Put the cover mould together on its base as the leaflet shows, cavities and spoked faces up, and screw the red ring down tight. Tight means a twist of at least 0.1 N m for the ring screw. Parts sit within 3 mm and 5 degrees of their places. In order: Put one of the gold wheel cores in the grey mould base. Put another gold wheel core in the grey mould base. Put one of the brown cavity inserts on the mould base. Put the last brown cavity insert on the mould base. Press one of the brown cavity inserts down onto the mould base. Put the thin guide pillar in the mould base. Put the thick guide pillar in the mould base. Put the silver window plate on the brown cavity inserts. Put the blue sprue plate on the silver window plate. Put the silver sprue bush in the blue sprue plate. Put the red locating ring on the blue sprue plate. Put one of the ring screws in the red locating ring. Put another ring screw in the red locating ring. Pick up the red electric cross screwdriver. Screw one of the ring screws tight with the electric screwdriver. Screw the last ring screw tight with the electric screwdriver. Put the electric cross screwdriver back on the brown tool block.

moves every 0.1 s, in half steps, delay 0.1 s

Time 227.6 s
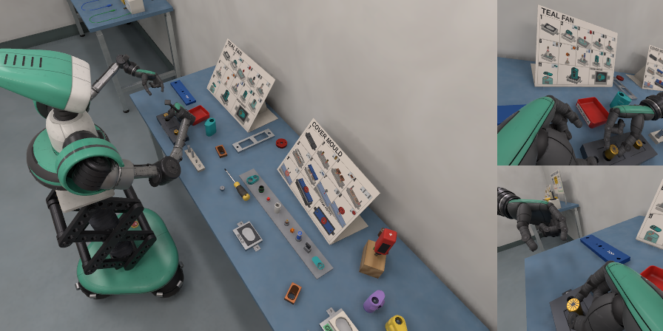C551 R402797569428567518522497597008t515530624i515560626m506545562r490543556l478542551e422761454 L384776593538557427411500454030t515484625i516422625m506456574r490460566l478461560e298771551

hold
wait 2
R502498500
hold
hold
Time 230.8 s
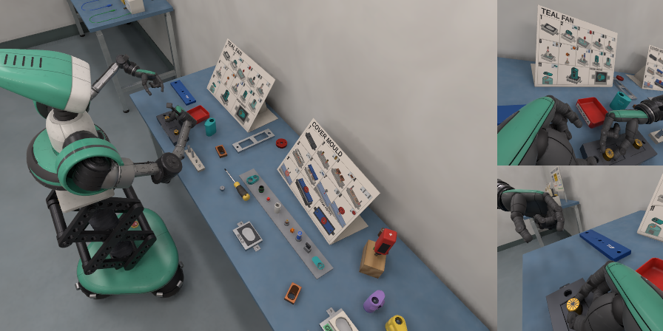C551 R403802569427567518522498598008t516530624i515561626m506545562r490543556l478542551e423758455 L384776593538557427411500454030t515484625i516422625m506456574r490460566l478461560e298771552

R500498500e462534500
R502498500e460530502
R502498502502502500500e456528504
R504498502e454524507
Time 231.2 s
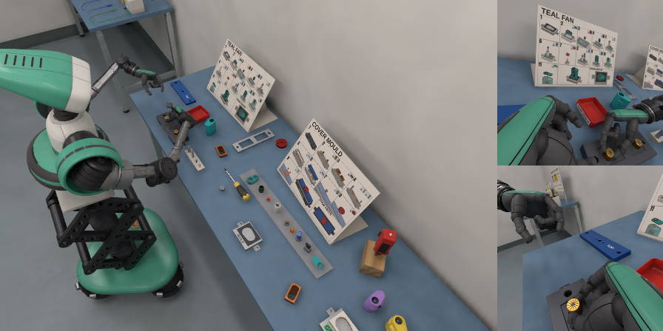C551 R402802569427567517521498598008t515530624i515561626m506545562r490543556l478542551e417764456 L384776593538557427411500454030t515484625i516422625m506456574r490460566l478461560e298772552

R504496502e453520511
R504498502e459514512
Re477508508
R504498502500500498500
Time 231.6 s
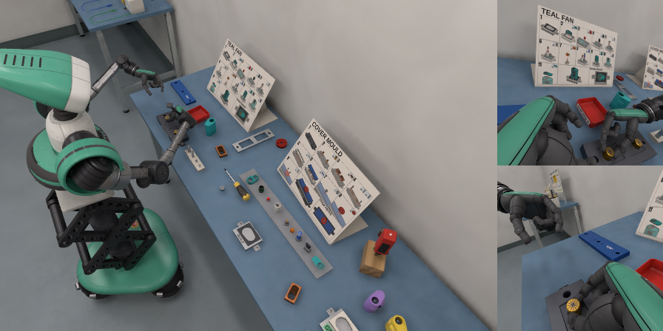C551 R402802569427566518522498598008t515529624i516560625m506545562r490543556l478542551e408768457 L384776593538557427411500454030t515484625i516422625m506456574r490460566l478461560e298771551

hold
hold
hold
R502498500e510496495
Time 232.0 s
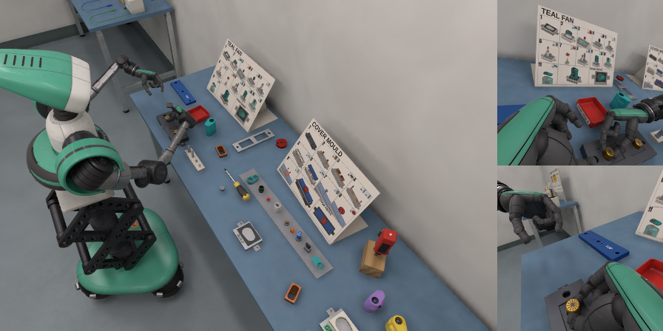C551 R402802569427567517521498598008t515529624i516559625m506545562r490543556l478542551e407768458 L384776593538557427411500454030t515484625i516422625m506456574r490460566l478461560e298771551

R500498500e527490491
R500498500e541484488
R498500500e547480489
Re545476491
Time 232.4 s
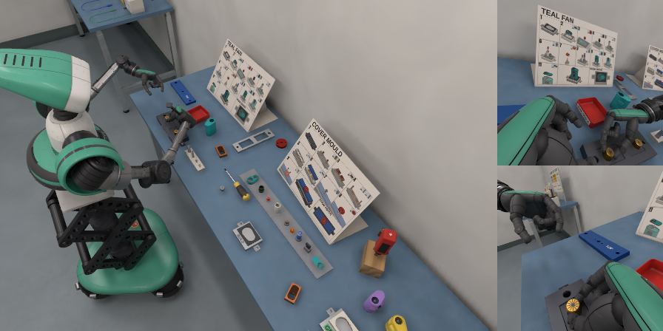C551 R402802569428567518522498598008t515529624i516560625m506545562r490543556l478542551e413766456 L384776593538557427411500454030t515484625i516422625m506456574r490460566l478461560e298771551

R498500498e544472494
R498502498e540470496
Re534474499
hold
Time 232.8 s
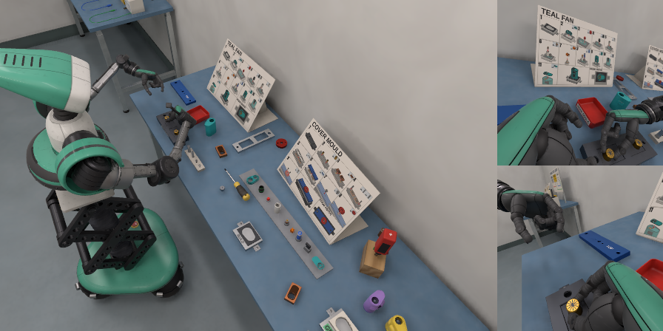C551 R403802569428567518522498597008t515529624i516560625m506545562r490543556l478542551e420761455 L384776593538557427411500454030t515484625i516422625m506456574r490460566l478461560e298771551

hold
hold
R498502498500498500500t499511497i502489496
Rt500504499i501496499e506492501
Rt500499500i500501500
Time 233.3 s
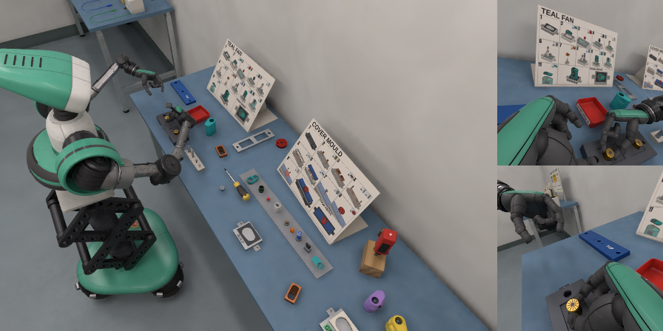C551 R403802569428567518522498597008t515530624i516560625m506545562r490543556l478542551e422760455 L384776593538557427411500454030t515484625i516422625m506456574r490460566l478461560e298771551

R500498498t500498500
R506486497498500502500t500497500i500501499
R516470494t500497500i500501499e520482496
R527450493500498500500t500495500i500505500m500500501r500499501l500500501e529474493
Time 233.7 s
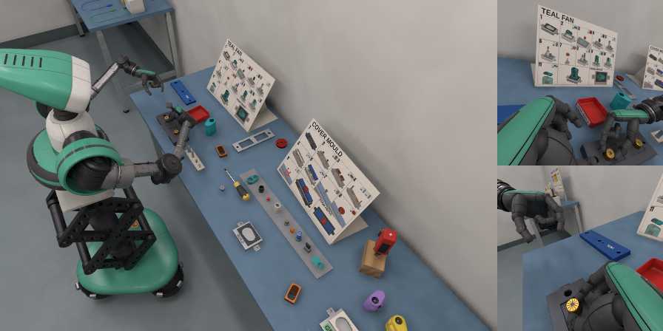C551 R403801569427567517522498598011t515528624i515562626m506545562r490543556l478542551e423758455 L384776593538557427411500454030t515484625i516422625m506456574r490460566l478461560e298771551

R531436491500498500500t500497500m500498504r500498503l501498503
R521432494t500492500i500510500m500499507r500497504l501497504
R512436497t500488500i500513500r500499506l500499503
R504448498t500484500i500516500m500500506r500499504l500499502
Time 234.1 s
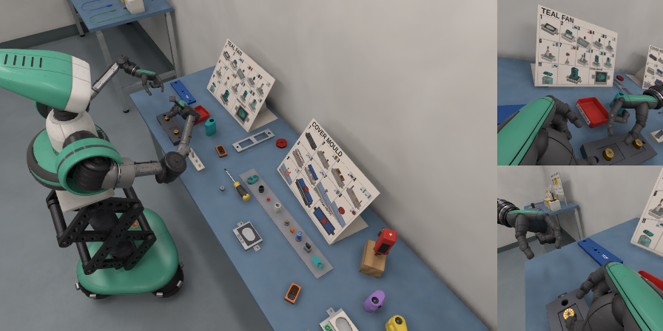C551 R408788567427566517521498598021t515521624i516570625m506544568r490541559l479540554e430752453 L384776593538557427411500454030t515484625i516422625m506456574r490460566l478461560e298771551

R502460500t500483500i500517500m500500505l500500502
R500480500t500482500i500517500m500500504r500500502
R500492500t500485500i500515500r500500502l501500502
Rt500492500r500500502
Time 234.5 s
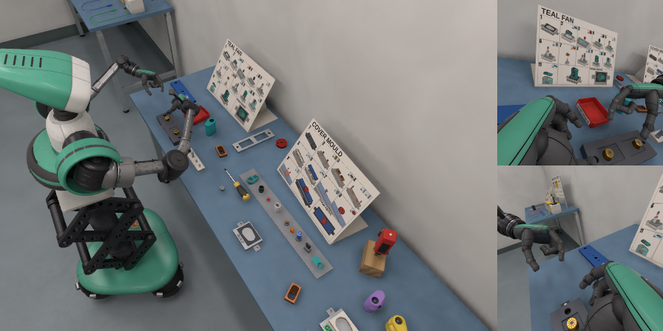C551 R409781568427566517521498598054t515499624i515593626m506544573r490540563l478540556e432750452 L384776593538557427411500454030t515484625i516422625m506456574r490460566l478461560e298771551

Rm500500501r500500502l500500502
Rr500500502l500500502
B499497500
B496489500
B491477499
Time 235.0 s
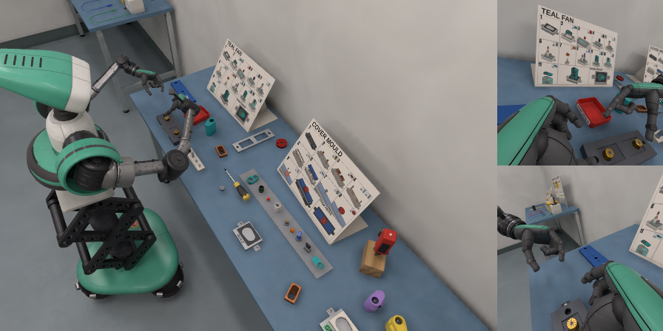C551 R409781567427566517521498598062t515494624i515599626m506544574r490540566l478539559e432750452 L384776593538557427411500454030t515484625i516422625m506456574r490460566l478461560e298771551

B486466498
B483457498
B481452498
R500498498 B481452498
